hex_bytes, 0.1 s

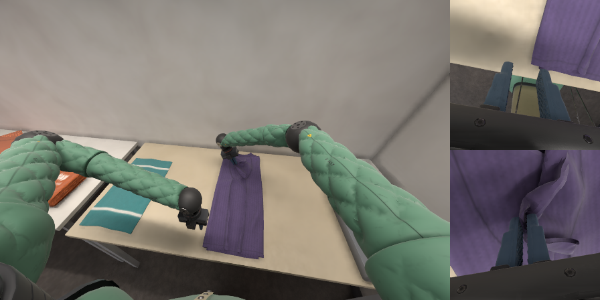R 71 764 738, 40 91 -5, 91 -41 -12, 7. L -122 681 275, 0 100 0, 99 0 -14, 29. Base. Camera 822, 0 66 75, 100 0 0

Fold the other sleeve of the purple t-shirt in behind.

7FF7DD7FD7E37FE804ED2800800800800800800BBA800800800
